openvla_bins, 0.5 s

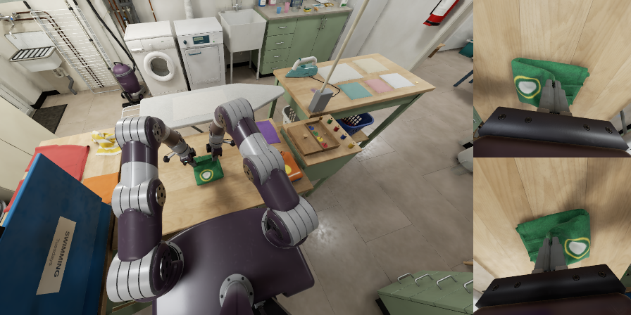R -126 4 897, -17 59 79, 29 79 -53, 5. L -239 34 876, 16 51 85, -29 -79 53, 4. Base. Camera 1639, 0 -55 -83

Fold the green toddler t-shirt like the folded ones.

116 110 166 128 128 128 9 116 110 167 128 128 128 6 128 128 128
